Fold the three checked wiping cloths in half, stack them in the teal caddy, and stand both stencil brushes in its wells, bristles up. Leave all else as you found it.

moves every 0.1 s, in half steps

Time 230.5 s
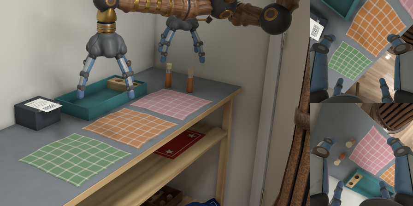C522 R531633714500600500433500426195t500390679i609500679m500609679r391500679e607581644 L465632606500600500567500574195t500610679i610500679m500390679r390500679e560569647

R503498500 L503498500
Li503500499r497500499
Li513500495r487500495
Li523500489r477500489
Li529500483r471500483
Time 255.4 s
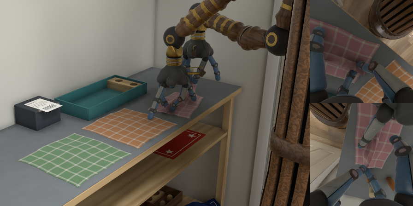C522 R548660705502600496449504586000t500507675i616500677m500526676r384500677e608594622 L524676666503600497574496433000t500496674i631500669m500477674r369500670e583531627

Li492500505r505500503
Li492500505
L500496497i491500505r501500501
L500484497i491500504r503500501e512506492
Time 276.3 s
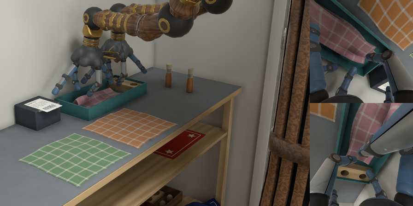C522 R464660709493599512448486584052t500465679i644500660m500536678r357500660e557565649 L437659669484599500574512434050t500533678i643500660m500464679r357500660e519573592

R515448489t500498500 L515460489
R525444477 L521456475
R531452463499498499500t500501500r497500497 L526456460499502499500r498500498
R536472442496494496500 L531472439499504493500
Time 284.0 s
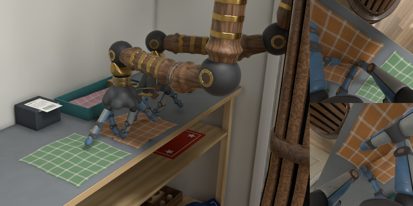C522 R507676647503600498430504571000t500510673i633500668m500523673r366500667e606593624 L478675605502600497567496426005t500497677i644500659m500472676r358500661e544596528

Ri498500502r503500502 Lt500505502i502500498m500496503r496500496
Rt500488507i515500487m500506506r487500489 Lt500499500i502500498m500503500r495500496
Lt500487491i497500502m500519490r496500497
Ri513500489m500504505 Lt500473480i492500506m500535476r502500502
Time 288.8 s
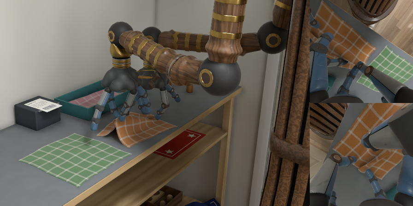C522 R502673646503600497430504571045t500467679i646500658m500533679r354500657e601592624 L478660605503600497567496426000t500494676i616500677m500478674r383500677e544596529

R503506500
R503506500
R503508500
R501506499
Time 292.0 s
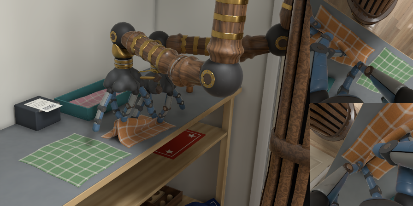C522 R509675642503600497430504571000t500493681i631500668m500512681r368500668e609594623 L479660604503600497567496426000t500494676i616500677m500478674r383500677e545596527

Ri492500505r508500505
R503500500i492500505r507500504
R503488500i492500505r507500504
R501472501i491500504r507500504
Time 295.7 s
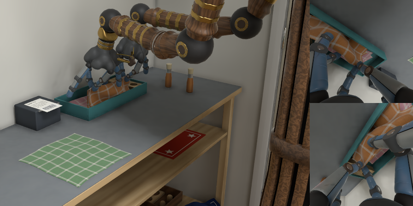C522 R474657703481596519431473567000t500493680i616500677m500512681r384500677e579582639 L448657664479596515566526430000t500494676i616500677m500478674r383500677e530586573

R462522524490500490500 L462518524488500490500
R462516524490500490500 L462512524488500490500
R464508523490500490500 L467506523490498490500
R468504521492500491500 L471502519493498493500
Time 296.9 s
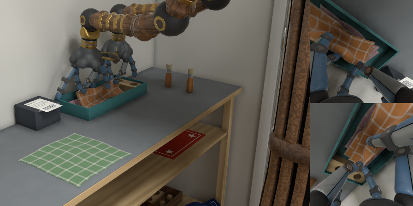C522 R463663711492599509429488569000t500493680i616500677m500512681r384500677e556563653 L437661671488599504568511428000t500494676i616500677m500478674r383500677e515572592

hold
L503496497
Rt500529477i503500499m500457465r497500499 Lt500479485i503500499m500529482r498500498
R501498499t500507490i514500492m500482484r486500492 L500498500t500502497i513500493m500513493r487500492
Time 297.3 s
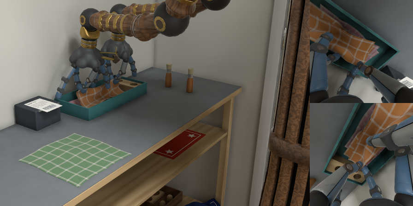C522 R463662711492599509429488569000t500493680i616500677m500512681r384500677e556563653 L437661671488599504568511428000t500494676i616500677m500478674r383500677e516572592

R499498501t500481498i517500491m500514496r477500486 L499498501t500528503i525500485m500493502r481500489
R497494503t500470501i521500487m500526499r481500488 L496496501t500538503m500485504r478500486
R497490503t500471501i518500487m500530502r484500489 L494492503t500536502i515500489m500480506r482500487
R496484501t500484501i513500490m500519503r489500491 L496484504t500521500i509500492m500488504
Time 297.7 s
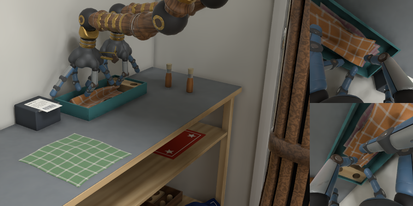C522 R462662712492599509429488569045t500466679i638500664m500531678r361500664e555561654 L435660672488599504568511428043t500529679i640500662m500467677r360500663e514571593

R501470499t500497499m500506501r493500494 L500472500t500508500i506500495r494500495
R510452493 L509460495t500502500
R514446479i501500499r496500496 L512454481
R508446465 L508452465t500499500m500501500
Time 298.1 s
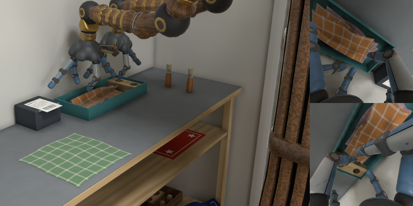C522 R462653710491599509429487569055t500463679i646500658m500537679r357500661e558566651 L436653671488599505568512428055t500537679i646500657m500463679r354500657e517574591

R496460446499500499500 L494464443500500497500
R480480426497500497500 L477482423499500496500
R469494414 L465496410
R468500410497500497500 L461502402497500497500
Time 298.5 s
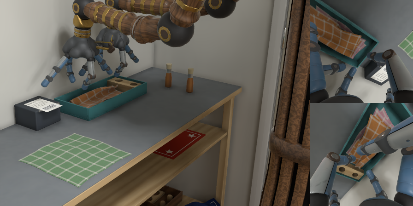C522 R459648695492599508429489569054t500463679i646500658m500537679r357500660e558568644 L432648655489599505568511428054t500537679i646500657m500463679r354500658e518579582

R469500408497500497500 L463500401497500497500
R469498408497502497500 L465498404497500497500
R471496407496502498500 L467500403497500497500
R472496406496500498500 L468500401497500497500
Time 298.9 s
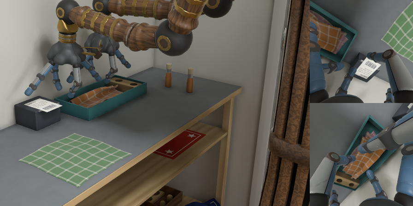C522 R451648675494600506429492570054t500463679i646500658m500537679r357500660e554566636 L424648634492600503568508427054t500537679i646500657m500463679r354500658e517583573

R475500406 L471500401497500497500
R478500403496500498500 L477498401497500497500e494506479
R485498402496500498500 L484500400497500497500
R492496401496500498500 L490498401497500497500
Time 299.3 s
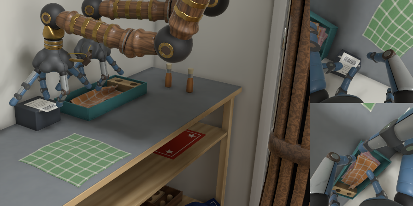C522 R446648654496600504429494571054t500463679i646500658m500537679r357500660e550564629 L418648612494600502568506427053t500537679i646500657m500463679r354500658e517586566

R501500401497500497500 L495500398496500496500
R505500400497502497500 L499498400496502496500
R511500400494502497500 L507500398
R516498400494500497500 L512500399497500497500
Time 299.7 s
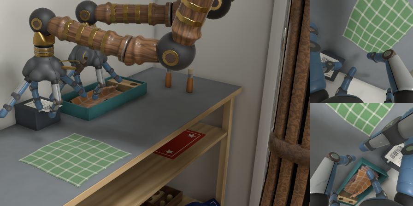C522 R446649631498600502430498571054t500463679i646500658m500537679r357500660e551564620 L417648589497600501567503426053t500537679i646500657m500463679r354500658e519589557

R522498403496500498500e507506455 L518500399496500496500
R528498403496500498500e512510454 L523500402496500496500
R533500404496500496500 L529500405496500496500
R537500405496500496500 L532500405496500496500
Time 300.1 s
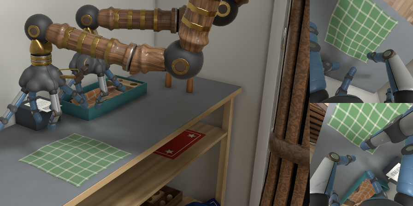C522 R451649609501600500430501572054t500463679i646500658m500537679r357500660e555568610 L421649567500600499567499426053t500537679i646500657m500463679r354500658e524592548

R534500416 L530500418
R531500433497502497500 L525500436497500497500
R520498457 L519498458
R509500483
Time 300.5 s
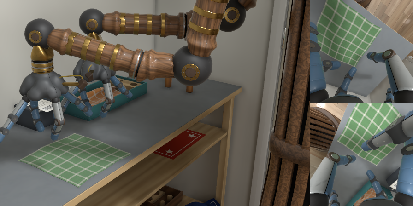C522 R457649594502600498431503572054t500463679i646500658m500537679r357500660e560570604 L427649552502600497567497426053t500537679i646500657m500463679r354500658e528594541

L503498497
hold
hold
hold
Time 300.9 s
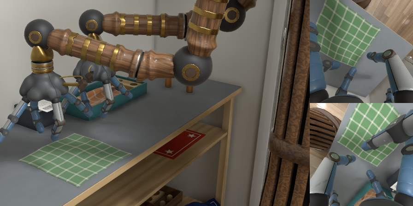C522 R457649594503600498431503572054t500463679i646500658m500537679r357500660e559570604 L427649552502600497567496426053t500537679i646500657m500463679r354500658e528594541

hold
R506496500
R506496500
hold
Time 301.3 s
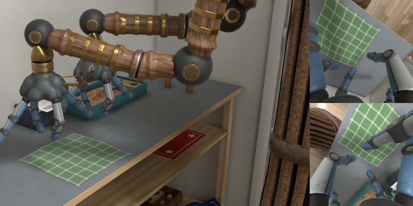C522 R457649594502600498431503572054t500463679i646500658m500537679r357500660e560571604 L427649552502600497567496426053t500537679i646500657m500463679r354500658e528594541

hold
R508498523500498500500t500502500m500498500r497500497
R512498549503498503500t500508500m500492500 L504496499
R519498573503496506500t500511500m500488500
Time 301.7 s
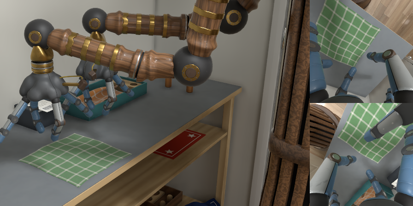C522 R459649601501600499430502571046t500468679i646500658m500533679r357500661e562572606 L427649552502600497567496426053t500537679i646500657m500463679r354500658e528594541

R522498589504496507500t500511500m500488500r497500497
R523500599507496507500t500512500m500488500
R523500601508496506500t500504500m500497499
R523500601507496507500t500508496i497500503m500487494r498500498
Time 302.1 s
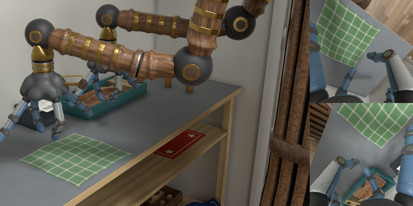C522 R463649623496600503427495569023t500479679i646500658m500522678r358500661e570579613 L427649552502600497567496426053t500537679i646500657m500463679r354500658e528594541

R522500600507496507500t500502500i500500499m500497500r496500496
R525500600508494506500t500503501m500498501
R525498600508494506500i501500499m500500503 L503498500
R523500601507496507500t500505497i502500498m500491496r496500496
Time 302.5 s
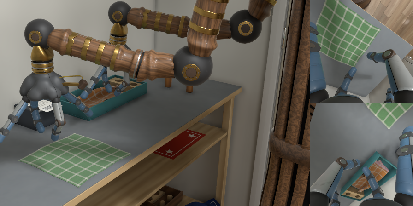C522 R468649645490599507425488565015t500483679i642500661m500518679r359500662e577583620 L427649552502600497567496426053t500537679i646500657m500463679r354500658e528594541

R523500601507496507500t500517490i499500500m500474485r499500499
R526500601507496507500t500503499i503500497m500496498r495500496
R523498601508496509500t500505498i502500499m500493496r498500498
R522500600508496509500t500499501i495500504m500501501r506500505
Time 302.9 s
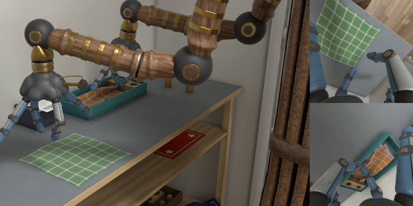C522 R472649668484598512424480562000t500490675i641500662m500507673r360500662e582586626 L427649552502600497567496426053t500537679i646500657m500463679r354500658e528594541

R520504598508494509500t500494503i505500496m500509505r495500496
R516510594508494509500i506500495r495500496
R511516588508496509500i506500495r495500496
R501526581508496509500i504500496r496500496
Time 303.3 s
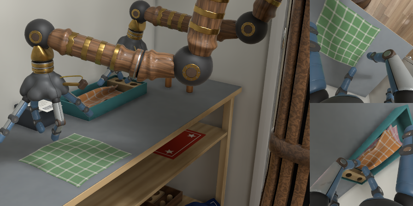C522 R475653688478596516423473557012t500484678i645500659m500516678r357500660e585586631 L427649552502600497567496426053t500537679i646500657m500463679r354500658e528594541

R493534575507496507500
R488540563507496507500r497500497
R484544550505494509500i504500496r495500496
R485544533504496507500
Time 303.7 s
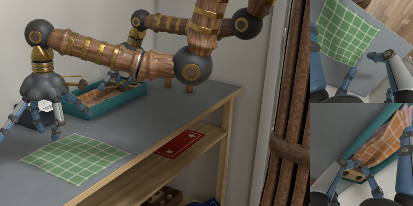C522 R471662702473594518422467553013t500483678i642500661m500516679r356500659e581584636 L427649552502600497567496426053t500537679i646500657m500463679r354500658e528594541

R485540522i505500496r496500496
R480530516i505500496r499500499e461478511
R472518517i503500497
R470508517
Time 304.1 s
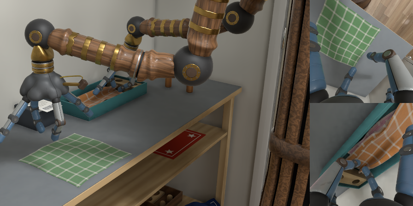C522 R466669706472594519422466553013t500483678i645500658m500516679r354500657e574580640 L427649552502600497567496426053t500537679i646500657m500463679r354500658e528594541

R470500520
R470494520
R471494519
R472494520
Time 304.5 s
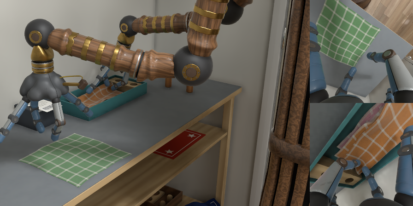C522 R458668711472594519422466553013t500483678i643500660m500516679r354500657e566573645 L427649552502600497567496426053t500537679i646500657m500463679r354500658e528594541

R472492520 L503498500
R480480513
R490466507
R504456499
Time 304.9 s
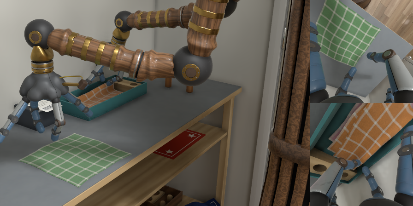C522 R454663714472594519422466553013t500483678i643500660m500516679r354500657e560568648 L427649552502600497567496426053t500537679i646500657m500463679r354500658e528594541

R515450489
R526446476496504496500
R537446466495506491500
R540450463493508490500
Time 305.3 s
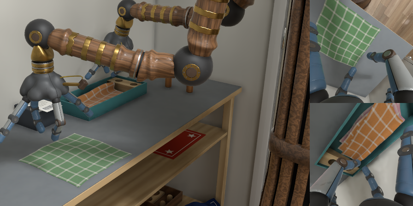C522 R460652708475595518423470556013t500483678i643500660m500516679r354500657e566574643 L427649552502600497567496426053t500537679i646500657m500463679r354500658e528594541

R537458466493506490500
R522474480
R509492492497502497500
R504500499
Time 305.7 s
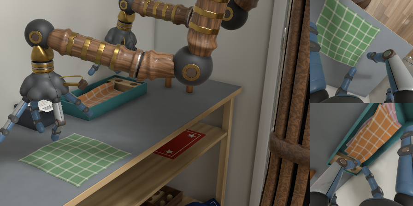C522 R464648704479597516423474558013t500483678i643500660m500516679r354500657e569577640 L427649552502600497567496426053t500537679i646500657m500463679r354500658e528594541

hold
hold
hold
R494498476t500497500m500504500
